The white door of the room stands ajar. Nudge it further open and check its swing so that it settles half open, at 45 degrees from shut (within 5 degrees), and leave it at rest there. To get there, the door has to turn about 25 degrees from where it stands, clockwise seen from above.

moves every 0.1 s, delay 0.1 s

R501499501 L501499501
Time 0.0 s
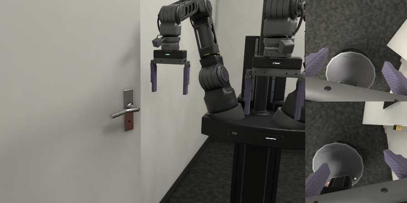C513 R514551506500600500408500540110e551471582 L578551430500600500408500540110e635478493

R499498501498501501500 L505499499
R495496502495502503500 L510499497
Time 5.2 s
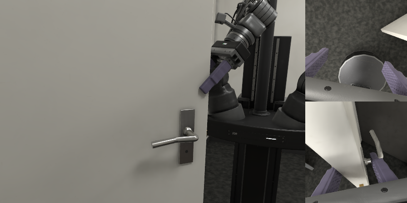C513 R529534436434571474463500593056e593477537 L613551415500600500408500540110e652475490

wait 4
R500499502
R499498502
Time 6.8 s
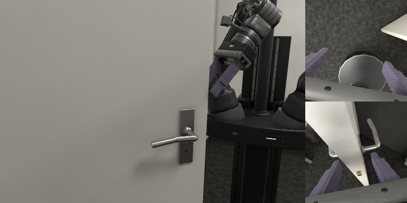C513 R538537440440576476463500593065e593476540 L613551415500600500408500540110e652475490

R538517516505500486536
R535515515506500486500
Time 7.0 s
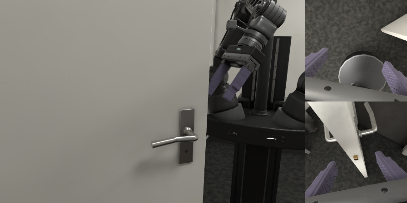C513 R546541444447582479463500593083e591475542 L613551415500600500408500540110e651475490

R529512513505500488500
R521509509503500491500
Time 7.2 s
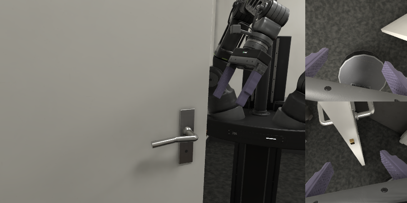C513 R554545447456588482462500593101e590474543 L613551415500600500408500540110e651475490

R513506506502500494500
R505502504
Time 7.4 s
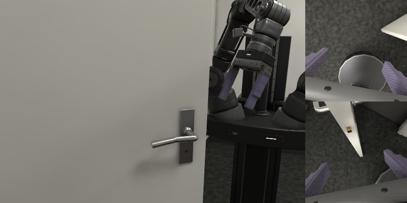C513 R559547449462591484462500593110e589473543 L613551415500600500408500540110e651475490

hold
hold
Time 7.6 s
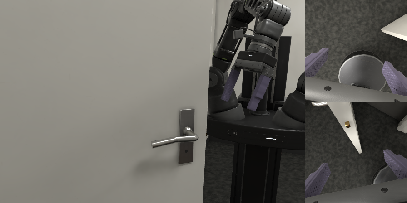C513 R560548449464592485463500593110e588473543 L613551415500600500408500540110e651475490

hold
hold
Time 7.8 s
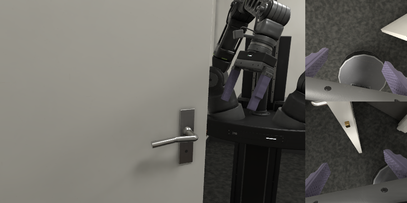C513 R560548450464592485463500593110e588473543 L613551415500600500408500540110e651475490

hold
hold
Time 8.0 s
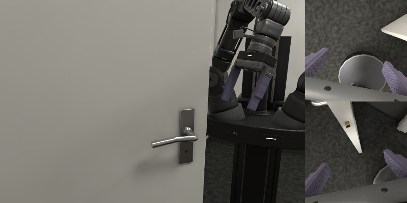C513 R560548449464592485463500593110e588473543 L613551415500600500408500540110e651475490

hold
hold
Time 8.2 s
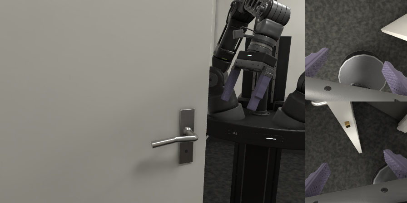C513 R560548449464592485462500593110e588473543 L613551415500600500408500540110e651475490

hold
hold
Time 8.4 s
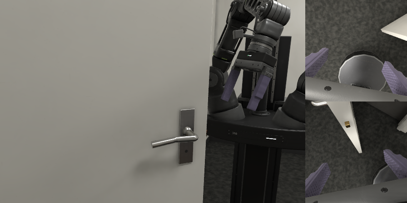C513 R560548449464592485462500593110e588473543 L613551415500600500408500540110e651475490

done
